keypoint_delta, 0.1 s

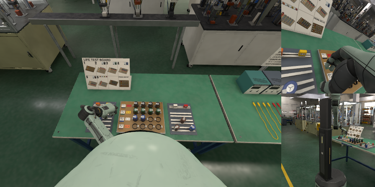R -234 864 412, 0 100 0, 68 0 73, 46, tips 19 24 149, 31 88 150, 8 88 150, -14 49 80. Base. Head 0 55. Camera 978, 0 82 57, 100 0 0

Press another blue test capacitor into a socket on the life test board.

R459500501503499499492501496t500500501i500499500m501500501r500500500 B500500500
